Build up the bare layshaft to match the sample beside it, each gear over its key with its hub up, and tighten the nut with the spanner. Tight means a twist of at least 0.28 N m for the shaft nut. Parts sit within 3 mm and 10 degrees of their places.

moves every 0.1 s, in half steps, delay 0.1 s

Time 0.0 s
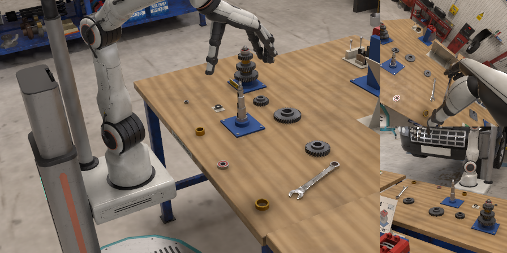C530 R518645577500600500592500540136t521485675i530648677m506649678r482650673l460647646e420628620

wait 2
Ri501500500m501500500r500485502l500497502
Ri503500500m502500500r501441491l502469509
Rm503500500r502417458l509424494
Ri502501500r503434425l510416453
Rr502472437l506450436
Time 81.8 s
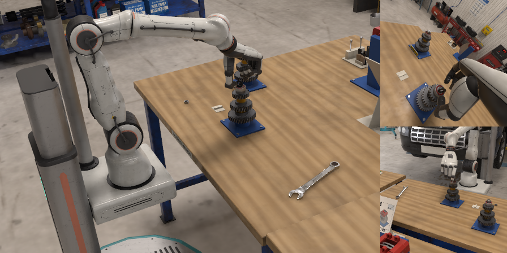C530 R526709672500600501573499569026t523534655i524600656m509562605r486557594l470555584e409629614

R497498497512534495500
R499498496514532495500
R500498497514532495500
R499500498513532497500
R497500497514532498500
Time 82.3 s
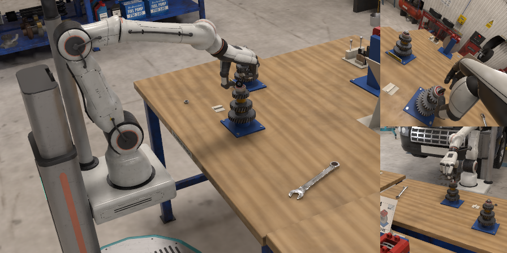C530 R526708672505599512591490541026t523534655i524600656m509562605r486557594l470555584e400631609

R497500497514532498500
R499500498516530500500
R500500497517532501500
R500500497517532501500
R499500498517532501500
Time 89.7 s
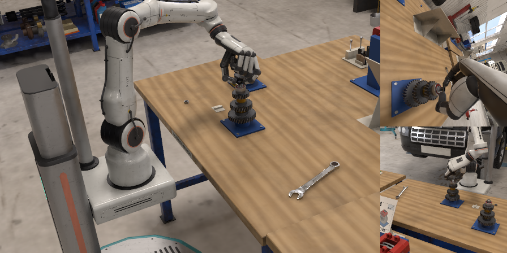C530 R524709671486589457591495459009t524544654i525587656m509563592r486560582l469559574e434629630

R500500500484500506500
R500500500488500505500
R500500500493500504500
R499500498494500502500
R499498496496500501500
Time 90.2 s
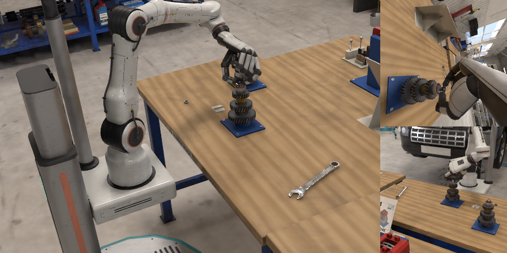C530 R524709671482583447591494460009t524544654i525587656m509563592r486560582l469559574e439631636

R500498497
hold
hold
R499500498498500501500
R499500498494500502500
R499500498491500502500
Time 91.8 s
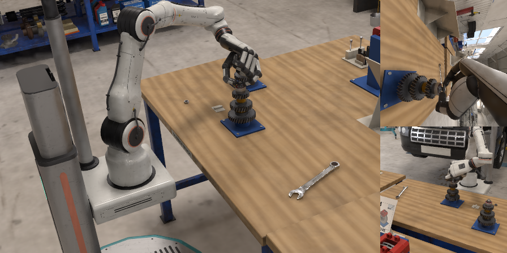C530 R525710670477572435592494461009t524544654i525587656m509563592r486560582l469559574e444634644

hold
R497500497t501502500i500498500
R497502497t500499500i500499500
Ri500501500
Rt500498500i500502499
Rt500497500i500502499
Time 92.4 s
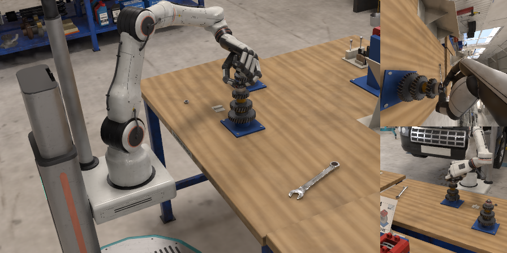C530 R524710670477573435592494461011t524543654i525588657m509563592r486560582l469559574e444634644

Rt500496500i500503499
Rt500493501i499506500m500499505r500498503l500499502
Rt500493502m500500508r500496505
Rm500500509r500496505l501497505
Rt500501500m500500507r500500507l501498505
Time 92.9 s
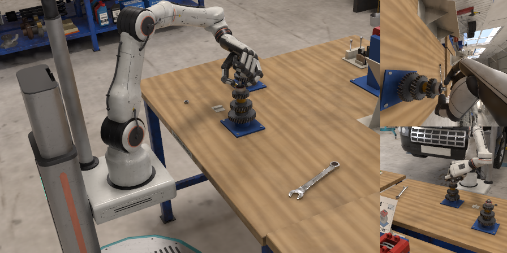C530 R524710670477573435592494461020t524536654i524595656m509562597r486558585l469558576e444634644

Rm500500505l500499503
Rr500501505l500500502
Rm500500502l500500502
R500488497l501500502
R500476497l501500503
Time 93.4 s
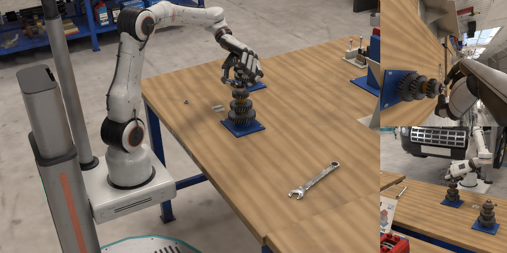C530 R524710670477573435592494461020t524537654i524595656m509562605r486557593l469556582e444634644

R499458498
R493450504502498499500
R467468529510484496500
R441498554520470496500
R424528569527462495500
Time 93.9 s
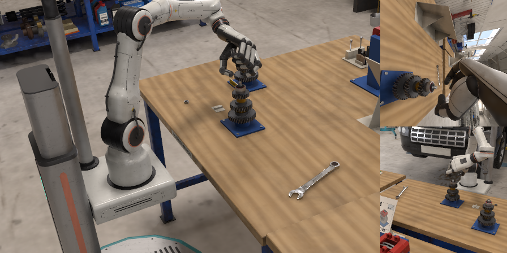C530 R522701673481575437593494465020t524537654i524596656m509562605r486557594l470556584e440632641

R424552571531460496500
R423562573534460499500
R423562573534460502500
R424562571534460505500
R423564573535460507500
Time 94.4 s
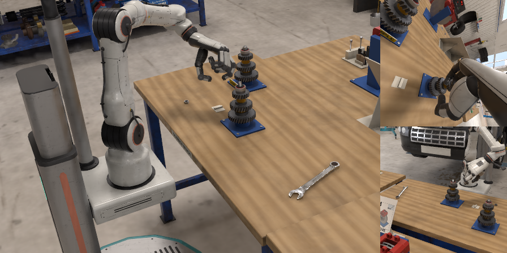C530 R503715694504589455600496501020t524537654i524596656m509562605r486557594l470556584e427628627

R427562572535462509500
R427562572533462514500
R430564569532462515500
R432562568532462515500
R442554558527468516500
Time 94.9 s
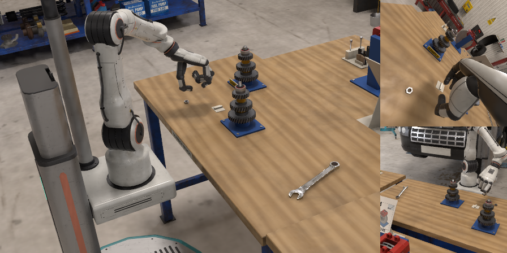C530 R484733716508598483593499536020t524537654i524596656m509562605r486557594l470556584e424628620

R454544548523474514500
R473538529515484511500
R485532513508492506500
R494520502
R499506498504500502500
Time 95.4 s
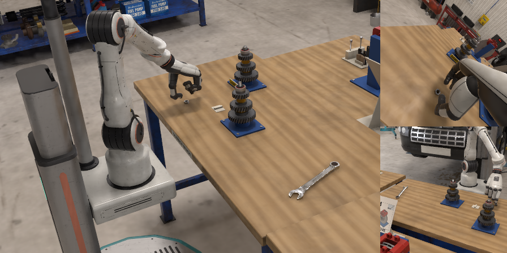C530 R473746729501600498584501555020t524537654i524596656m509562605r486557594l470556584e424628622

hold
hold
R500510497t500503500i500498500
R500522497500498500500t500502500m500500499
R502526499t500503499i500497499m500500496r500500496l500500497
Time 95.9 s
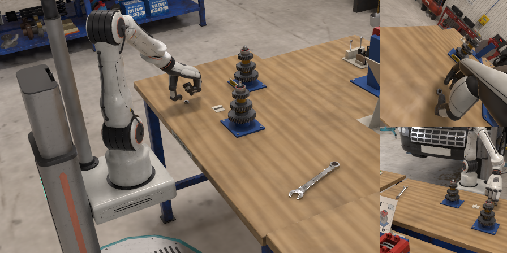C530 R473747729500600500584500555019t524538654i524595656m509562605r486557594l470556584e424628623

R502522499500498500500t500499500i500500501m499500500r499500500l500500501
R500518497t500501500i500498500m499500500r499500500l500500499
R500512497i500499501m500500503r500500502l500500502
Ri500498499m500500501l501500500
Ri500499500m500500501l500500501
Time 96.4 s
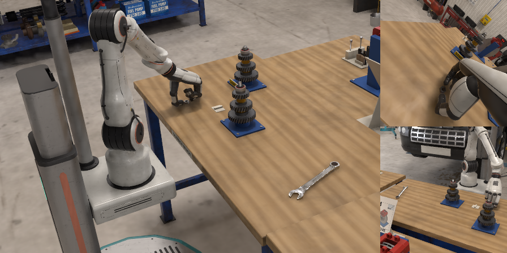C530 R473753729500600499583501556016t524540654i524593657m509562604r486557593l470556584e425628626

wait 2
Rt500504500i500495500
Rl501500500
Ri501495500
Rt501503500i501495500
Rt500502500i500495500
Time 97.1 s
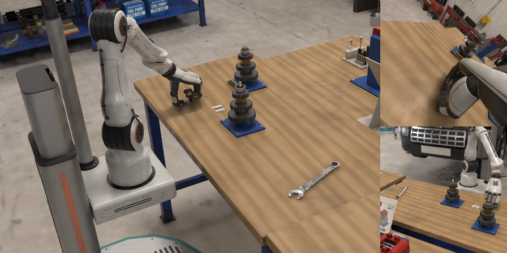C530 R473753729500600499583500556009t524544654i525588657m509561605r486557593l470556585e425628626

Rt500503500i500495500
Rt500503500i500495500
Rt500499500i500499499
Rt501501499i501498498m500500499r500500498l500500498
Rt501503498i501497498m500500495r500500496l500500496
